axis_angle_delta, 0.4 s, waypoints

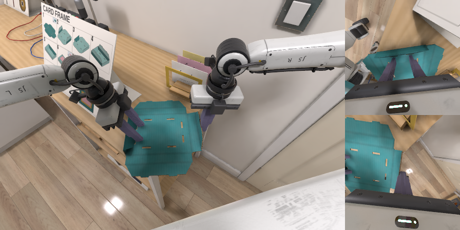R 401 -199 30, 2 8 -100, -22 -97 -8, 0. L 451 11 18, -8 -33 -94, 97 -23 0, 47. Base. Head -16 52. Camera 140 -20 478, 59 -16 -79, -27 -96 0

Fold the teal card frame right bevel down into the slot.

right position: 0.3 0.3 -0.6; rotation: -0.96 0.27 0.00 7.1
left position: 0.0 0.0 -1.3; rotation: -0.17 0.39 0.91 0.8; gripper: 4.7
base: 0.0 0.0 0.0
